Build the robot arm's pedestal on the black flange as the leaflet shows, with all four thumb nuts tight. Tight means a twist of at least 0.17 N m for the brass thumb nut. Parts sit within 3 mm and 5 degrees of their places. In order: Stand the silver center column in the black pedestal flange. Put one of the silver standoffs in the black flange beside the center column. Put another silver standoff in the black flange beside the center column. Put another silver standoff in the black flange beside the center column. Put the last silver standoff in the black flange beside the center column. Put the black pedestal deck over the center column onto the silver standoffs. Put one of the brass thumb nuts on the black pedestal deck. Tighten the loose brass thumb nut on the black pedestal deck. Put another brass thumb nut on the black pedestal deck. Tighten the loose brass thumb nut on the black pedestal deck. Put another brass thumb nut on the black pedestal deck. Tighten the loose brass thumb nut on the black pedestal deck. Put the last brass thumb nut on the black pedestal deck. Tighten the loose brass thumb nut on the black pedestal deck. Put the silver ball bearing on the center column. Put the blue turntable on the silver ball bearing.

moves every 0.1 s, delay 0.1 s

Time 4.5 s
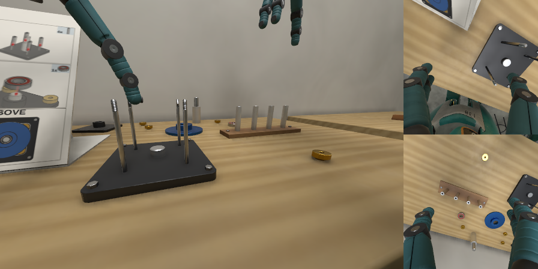C515 R546465338500600500423500436126t500425646i512574647m488574647e597413285 L463500287500600500577500564126t500575645i512426647m488426647e402457246

hold
L498493497e497490495
L494481492e496475489
L485473480e487474478
L475473466e477474463
L466479456e471480452
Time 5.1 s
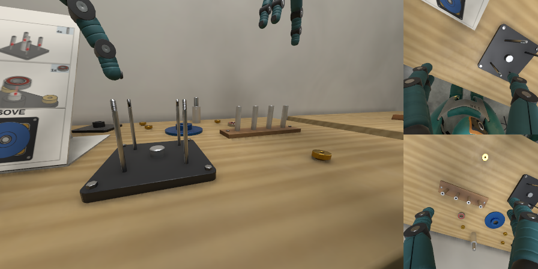C515 R546465338500600500423500436126t500425646i512574647m488574647e597412285 L458491280500600500577500564126t500575645i512426647m488426647e399449241

L462483452e470489445
L461488451e472498443
L463491452e476502441
L469492460e485499448
L478495472
